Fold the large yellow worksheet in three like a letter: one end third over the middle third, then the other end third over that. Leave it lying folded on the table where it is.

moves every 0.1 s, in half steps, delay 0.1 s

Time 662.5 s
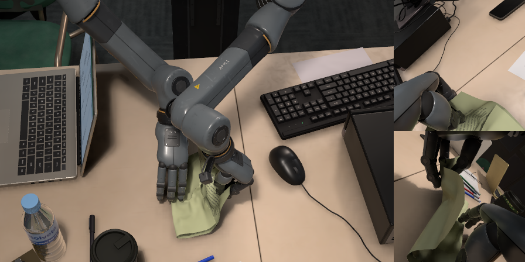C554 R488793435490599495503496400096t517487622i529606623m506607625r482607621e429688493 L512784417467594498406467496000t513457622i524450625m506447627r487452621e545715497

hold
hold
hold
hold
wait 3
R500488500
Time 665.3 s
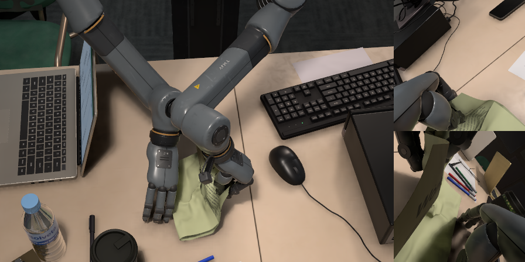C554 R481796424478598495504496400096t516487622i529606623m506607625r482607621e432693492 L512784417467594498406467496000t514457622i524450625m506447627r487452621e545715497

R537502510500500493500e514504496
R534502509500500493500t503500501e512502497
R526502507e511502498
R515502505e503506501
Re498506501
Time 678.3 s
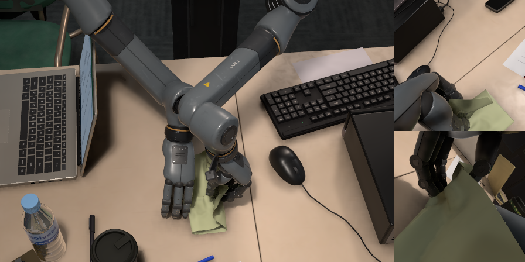C554 R491796426484599496504497400096t517490622i529606623m506607625r482607621e435694491 L510784417456590498410456496016t517470623i525436625m506437624r486437621e551718497

hold
hold
L500500500
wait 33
Rt502502500
hold
hold
hold
hold
Rt501502501
hold
hold
hold
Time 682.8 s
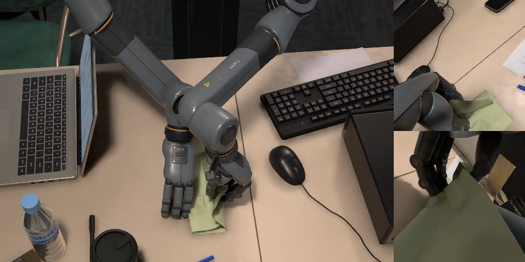C554 R491796426484599496504497400096t517489622i529606623m506607625r482607621e435694491 L510784417456590498410456496016t517470623i525436625m506437624r486437621e551718497

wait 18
Rt500502500
hold
hold
hold
hold
hold
hold
Rt501502501
hold
hold
hold
hold
hold
hold
hold
hold
hold
hold
hold
hold
hold
hold
hold
hold
hold
Rt501502500
hold
L502500499t500503500i500498499m500497500r500497500
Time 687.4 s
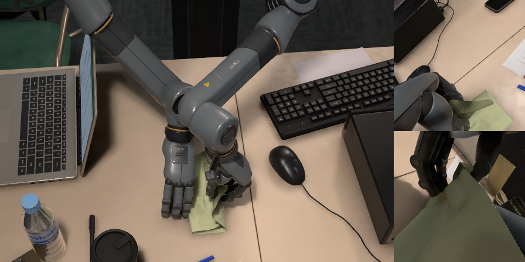C554 R491796426484599496504497400096t517490622i529606623m506607625r482607621e435694491 L510784417456590498410456496016t517470623i525436625m506437624r486437621e551718497

L508500502500500504500
L517498504500498507500t500503500i500496500m500496500r500496500
L523494502500498507500t500503500i500496500m500497500r500496500
L523490502500500507500t500504500i500496500m500496500r500496500
L522488505501500509500t500504500i500496500m500496500r500496500
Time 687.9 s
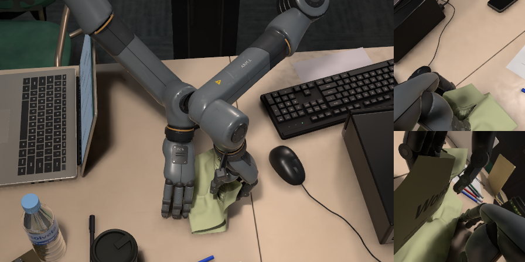C554 R491796426484599496504497400096t517490622i529606623m506607625r482607621e435694491 L513783418452588497412452495025t517474623i525432624m506432624r486432621e557720497

L523486507501498509500t500504500r500497500
Rt502502501 L526486507499498510500i500498500m500498500r500498500
L526480507499498510500t500501500
L529474508500498512500
L530468509500498512500t500499500i500499500r500502500e551504513
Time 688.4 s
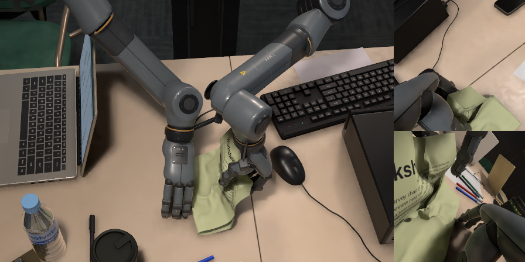C554 R491796426484599496504497400096t517489622i529606623m506607625r482607621e435694491 L519778419445583496417444494033t517478623i526429624m506428625r485428621e569724499

L531468511500496512500t500495500i500502500m500501500r500505500e549504514
L529474512500496512500t500497500m500503500r500503500e543508515
L526484512500498512500i500501500m500501500r500503500e538512519
Rt501502500 L522492512499498510500t500501500r500501500e533512519
L520500513499498510500t500497500i500504500m500504500r500502500
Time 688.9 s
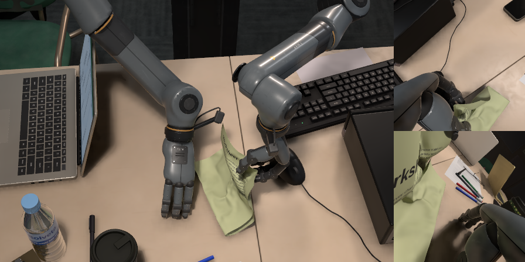C554 R491796426484599496504496400096t518490622i529606623m506607625r482607621e435694491 L527771423436577493424436492028t517475623i526430624m506430625r486433621e581726503

Rt501503500 L520504513499498510500m500505500r500504500
Rt501503501 L520508513500500507500t500496500m500505500
L520510513500498507500t500497500i500504500m500505500r500505500
L516516514500498507500t500497500i500504500m500505500
L514520515498498508500t500497500i500504500m500505500r500505500
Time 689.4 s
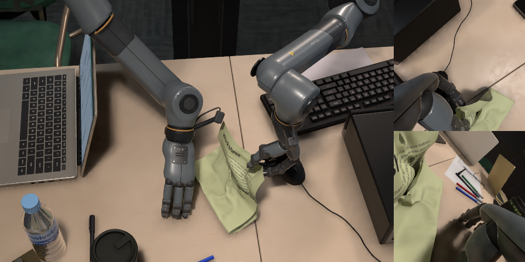C554 R491796426484599496504497400096t517489622i529606623m506607625r482607621e435694491 L532772426430571491429430491018t517471623i525435624m506437625r486438621e589730509

L512526516499498510500t500497500i500504500m500505500r500504500
L511526514500498507500t500496500i500504500
L507516507500500504500t500496500i500504500
Lt500496500i500503500
Lt500498499m500502499r500505500
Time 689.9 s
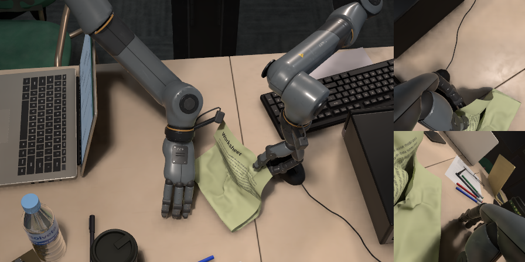C554 R491796426484599496504496400096t517490622i529606623m506607625r482607621e435694491 L535777429426567490434426491007t517465623i525441624m506443625r486442621e593735514

Lt500501500i500500501m500501500r500503500
Lt500499500i500501500
Rt501502500 Lt500494499i500504499m500501500r500502500
Lt500499500i500500499m500499500r500501500
L499502498i500499500m500499500r500497500
hold
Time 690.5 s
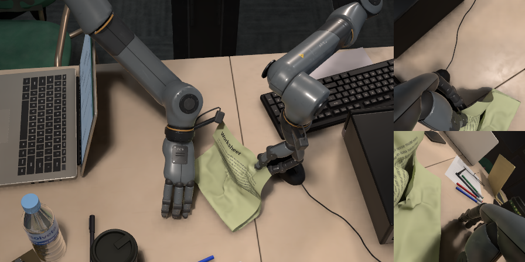C554 R491796426484599496504497400096t517490622i529606623m506607625r482607621e435694491 L535777429426567490434426491000t517461623i524444624m506444624r487447621e593735514

hold
hold
hold
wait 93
L488498493501500497500r500499500
L477498486501500494500t500501500i500499500m500499500
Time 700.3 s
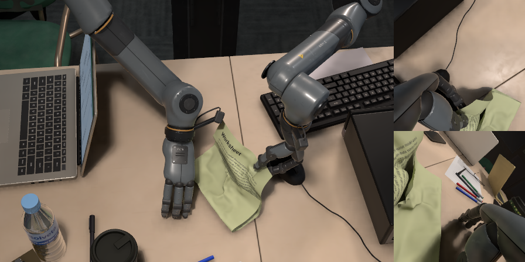C554 R491796426484599496504497400096t517490622i529606623m506607625r482607621e435694491 L534777429427567490433426491004t517463623i524443625m506443625r487443621e592734513

L472498482500502493500r500499500
L473500484500502493500t500502500i500499500m500499500r500499500
L473498484500500493500m500499500
L473498484500500493500t500502500i500498500m500498500r500498500
L473498484501502494500
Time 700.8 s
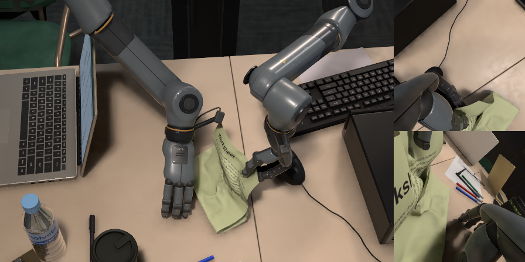C554 R491796426484599496504497400096t517490622i529606623m506607625r482607621e435694491 L527777425431572491429430491007t517465623i525441625m506441624r486441621e585732508

L473498484501502494500t500502500i500498500m500498500r500497500
L473498484501500494500
L473498484500500496500t500503500i500497500m500497500r500497500
L473498484500502496500i500498500
L473498484500502496500t500503500i500497500m500497500r500498500
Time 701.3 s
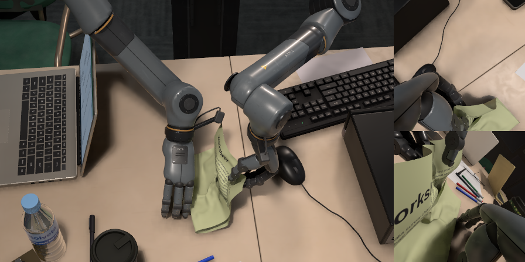C554 R491796426484599496504497400096t517490622i529606623m506607625r482607621e435694491 L520777421434575493426434492013t517468623i525438624m506438624r486437621e577728503

L474498486500502496500
L475500490r500499500
L479502492
L479504492i500499500m500499500r500499500
L481504493500502500500
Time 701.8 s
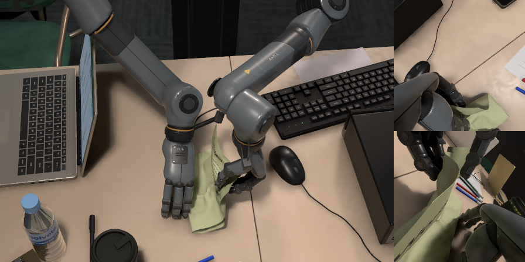C554 R491796426484599496504497400096t517490622i529606623m506607625r482607621e435694491 L513777418436577494424436493018t517470623i525436624m506436625r486436621e568724499

L481504496
L485504495
L489504498
Rt500502501
hold
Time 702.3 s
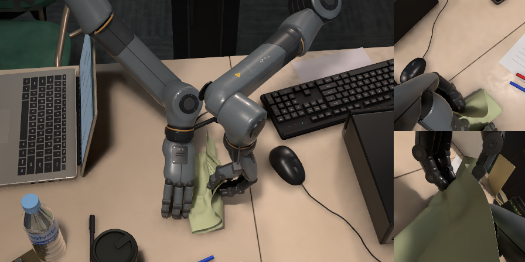C554 R491796426484599496504497400096t517490622i529606623m506607625r482607621e435694491 L510778417436577495424436493019t517470623i525435624m506435625r486435621e564723499

hold
hold
Rt501502500
hold
Rt501503501
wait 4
Rt501502500
hold
hold
hold
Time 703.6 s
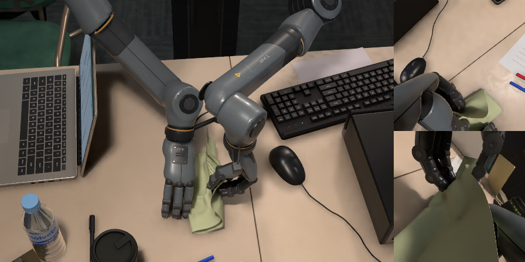C554 R491796426484599496504497400096t517490622i529606623m506607625r482607621e435694491 L510777417436576495424436493019t517470623i525435624m506435625r486435621e564723499

L499502498
hold
hold
hold
hold
hold
L500500500
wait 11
Rt502502500
hold
hold
hold
Rt501502501
hold
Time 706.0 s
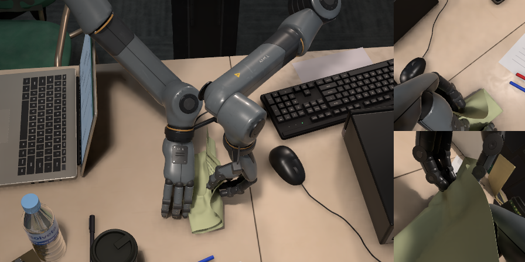C554 R491796426484599496504497400096t518490621i529606623m506607625r482607621e435694491 L510778417436577495424436493019t517470623i525435624m506435625r486435621e564723499

hold
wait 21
Rt500502500
hold
hold
hold
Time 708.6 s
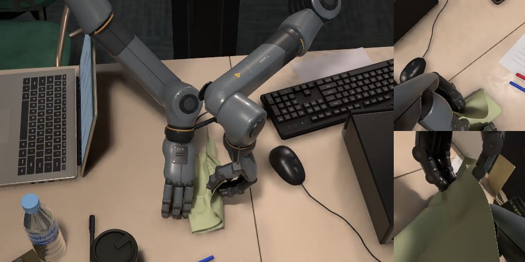C554 R491796426484599496504497400096t517490621i529606623m506607625r482607621e435694491 L510778417436576495424436493019t517470623i525435624m506435625r486435621e564723499

hold
hold
hold
Rt501502501
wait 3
L500494500500500507500t500504500i500497500m500497500r500497500
L500490500499500513500r500496500
L502490499498500515500t500506500i500495500m500495500r500495500e527506504
Rt501502500 L502490499499502517500t500503500i500497500m500497500
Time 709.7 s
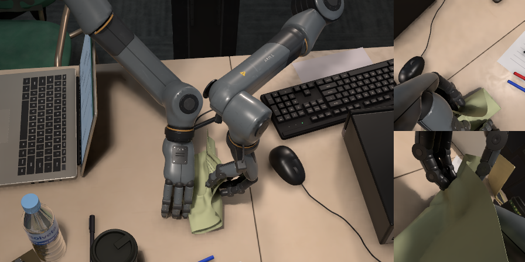C554 R491796426484599496504496400096t517490622i529606623m506607625r482607621e435694491 L509776417430571494429430494026t517475623i525432625m506432625r485431621e568724499

L502492499499502517500t500505500i500495500m500495500r500496500
L500494500499500517500t500503500i500497500m500497500
L500496500499500517500t500505500i500495500m500495500r500495500
L500498500499500517500i500498500m500498500r500497500
L498500501499500517500t500506501i500495500m500495500r500495500
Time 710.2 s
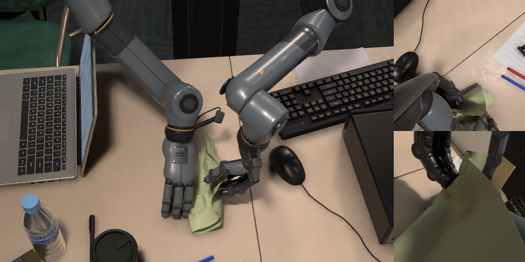C554 R491796426484599496504497400096t517490622i529606623m506607625r482607621e435694491 L509774417421561494440420495038t517480623i526426625m506426625r485426621e572727501

L497500499499500517500t500503501i500498500m500498500r500498500
L497502499499500517500t500505500i501494500m500495500r500495500
L499502498499500517500m500496500
L497502499498500511500i500497500
L494504499499500506500
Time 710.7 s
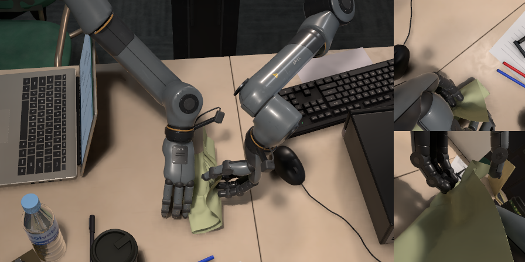C554 R491796426484599496504497400096t517490622i529606623m506607625r482607621e435694491 L508773417412547493453412496050t517486623i527419625m506420625r484420621e574730504

L490508499
L489510498
L489512498
L490514499501500502500i500501500m500501500
L491514501
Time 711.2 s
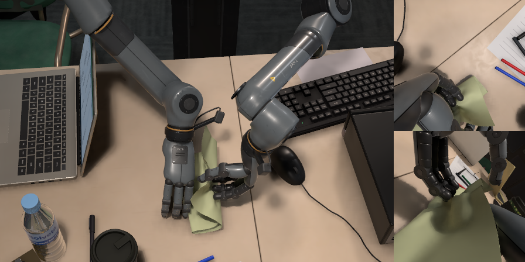C554 R491796426484599496504497400096t517490622i529606623m506607625r482607621e435694491 L506776417412546493454411496051t517487623i527419625m506419625r484419621e573731504

L493516500t500499500i500502500m500501500r500501500
L494518499t501495500r501506500
L494518499t500499500r500501500
hold
L498504501
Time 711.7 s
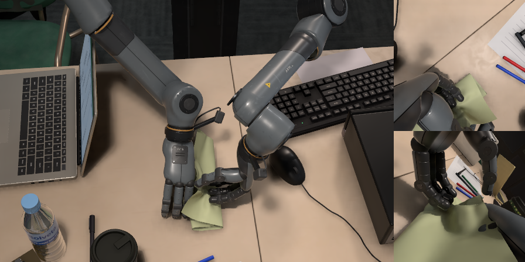C554 R491796426484599496504497400096t517490622i529606623m506607625r482607621e435694491 L504780417411546493455411496047t517485623i526421625m506421624r485422621e570731504

hold
hold
L502502499
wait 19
Lm500500501
hold
hold
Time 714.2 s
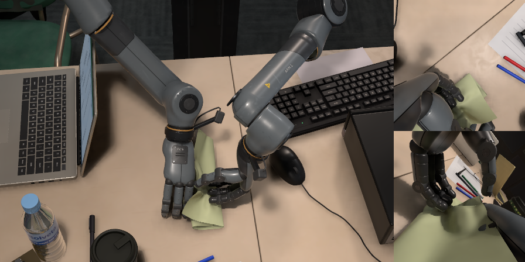C554 R491796426484599496504497400096t517490622i529606623m506607625r482607621e435694491 L504780417411546493455411496048t517486623i526421625m506421625r485421621e570731504

Lm500500499
hold
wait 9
L499508498500500496500r500502500
L497514499500500493500t500495500i500502500m500501500r501506500
L497518499499500491500t500498500m500502500r500502500
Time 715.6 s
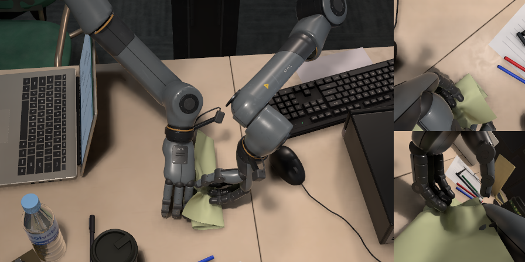C554 R491796426484599496504497400096t517490622i529606623m506607625r482607621e435694491 L504781417412547493453412496048t517486623i526421625m506421624r485422621e570731504

L497520499501500490500t500497500m500501500r500504500
L497518499501500490500t501494500i500504500m500502500r500504500
L499516498501500490500t500496500i500504500m500504500
L500518500501500487500t500497500i500504500
L500518500500500486500t500497500i500504500m500504500r500502500
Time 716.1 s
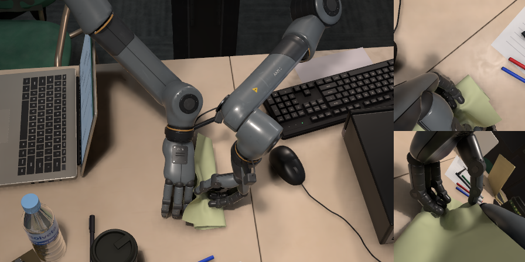C554 R491796426484599496504497400096t517490622i529606623m506607625r482607621e435694491 L504786417417555493445417496036t517479623i526427625m506426624r485429621e567730503

L500518500500500486500t500497500i500503500m500504500
L502516499501500487500i500501500m500500501r500503500
L502514499502498489500t500492498i500504499m500501500r500503500
L502514499501498490500t501487497i499507498m500503499
hold
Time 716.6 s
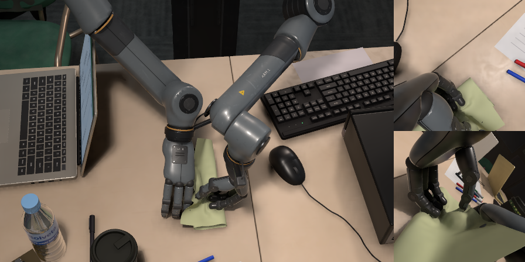C554 R491796426484599496504496400096t517490622i529606623m506607625r482607621e435694491 L504790417424565494436424494024t517473623i525433624m506431624r486435621e562728501

Lt500492499i500504500m500501500r500500501
Li500502500m500501500
Lt500498500r500501500
Lt500501501i500501501m500501501r500502500
Lt499511503i501494502m500497502r499494500
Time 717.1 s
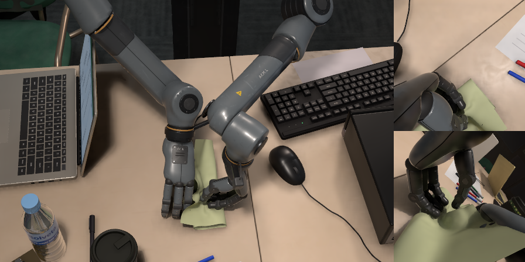C554 R491796426484599496504497400096t517490622i529606623m506607625r482607621e435694491 L504790417425566494434425494010t518464621i525438623m506435623r486438621e561728501

L500502500t499511502m500496502r499492500
Lm500496501r499491500
Lt500506501i500497500m500496501r499492501
Lt500506501r499492501
Lt500506501
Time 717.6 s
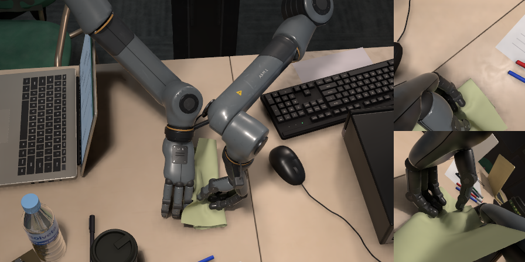C554 R491796426484599496504496400096t517490622i529606623m506607625r482607621e435694491 L504790417425566493434425494023t517472623i525433624m506432625r486433620e561728501

Lt500505501r499493502
Lt500502500
Lt500499500
hold
Lt500498500m500499500
Lm500500499r500497501
Lm500501500r500498501
hold
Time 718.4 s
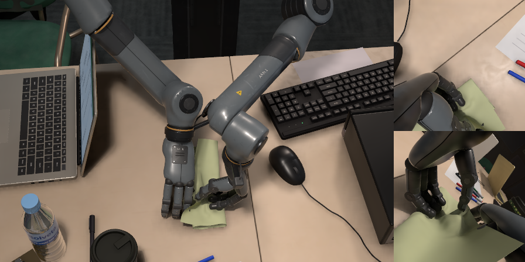C554 R491796426484599496504496400096t517490622i529606623m506607625r482607621e435694491 L504790417425566494434425494027t517475624i525432624m506431625r485430622e561728501

hold
Lr500499500
Li500500501
Lr500499500
Lr500499500
hold
Lr500499500
Lm500500499r500500501
Li500499499
hold
Lr500500499
hold
Lm500499501
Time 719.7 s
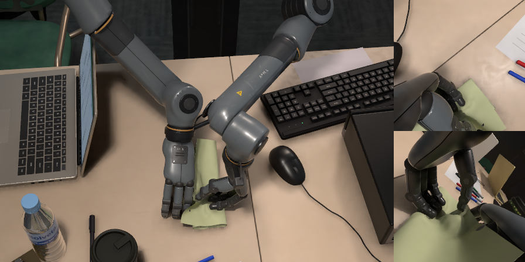C554 R491796426484599496504497400096t517490622i529606623m506607625r482607621e435694491 L504791417425566494434425495026t517475624i525432624m506432624r486432621e561728501

hold
hold
hold
hold
hold
Li500500501
Lr500500501
hold
Lm500499500
hold
Li500499500
Lr500499500
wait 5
Li500500499r500500499
hold
hold
hold
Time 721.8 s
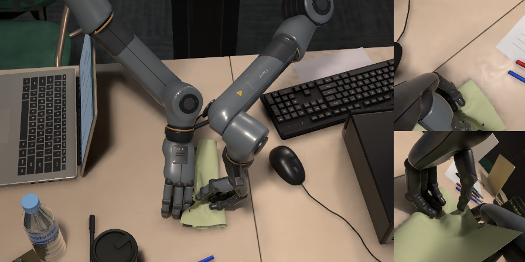C554 R491796426484599496504497400096t517490622i529606623m506607625r482607621e435694491 L504790417425566493434425495026t517475624i525432624m506432624r486432620e561728501

hold
Lm500498501r500499501
Li500499501
hold
Lm500499500
hold
hold
hold
Li500501500m500499500
hold
hold
Lr500501500
hold
Rt500502501 Li500499500
Lr500499500
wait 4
R497500499t501502500
R496496500
R493496500
